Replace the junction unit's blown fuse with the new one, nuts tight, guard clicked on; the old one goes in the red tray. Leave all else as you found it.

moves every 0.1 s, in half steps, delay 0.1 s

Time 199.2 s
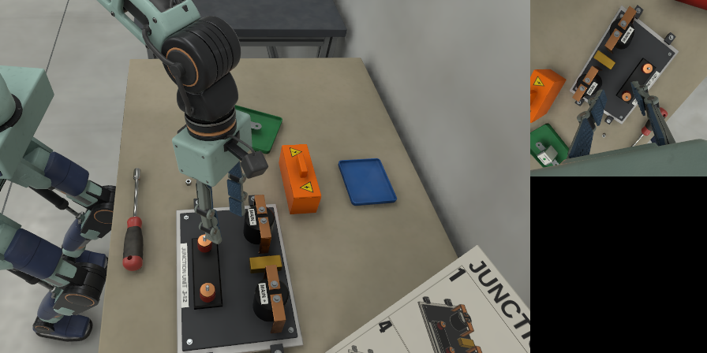C550 R501636347511599492449498414053e420539396

R504500597505490505500
R504498597505490505500
R504498597505490505503
R503500599505490505503
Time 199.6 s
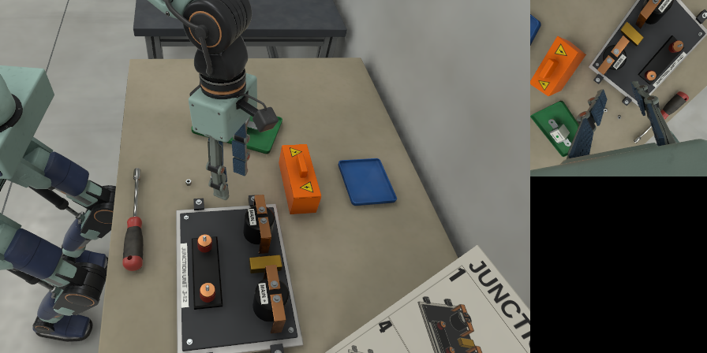C550 R501635365508600495455499411053e418538401

R503502599505490505500
R502502597505490505500
R503502599505488505500
R504504596505488505500
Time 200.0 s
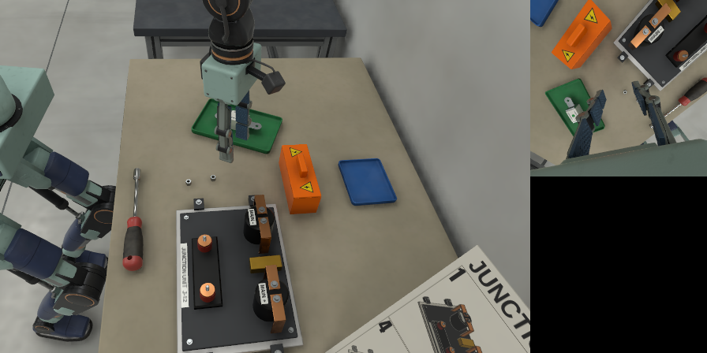C550 R502636390504600499463500407056e417537408

R503508591505490505500
R502514577503494505500
R501520572503496503500
R501526564
